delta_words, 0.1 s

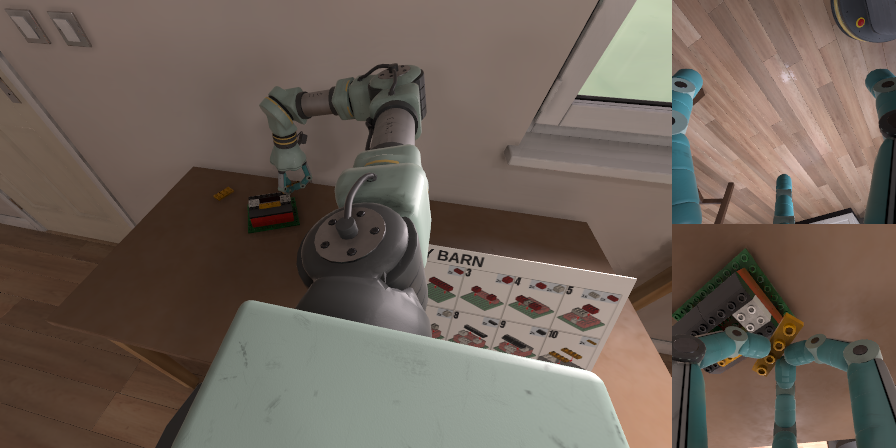R -125 522 621, 0 100 -1, 62 -1 -79, 10, tips 0 -21 133, 7 5 133, -7 5 133. L -156 317 -667, 0 100 0, 21 0 98, 142, tips 0 82 147, 71 -41 147, -71 -41 147. Base. Head -78 47. Camera 1402, 0 73 68, 100 0 0

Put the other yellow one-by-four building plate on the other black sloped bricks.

R left 63 down 18 away 22 cw 19 close 10t500508496i493495494m507494494 L right 0 B500500500
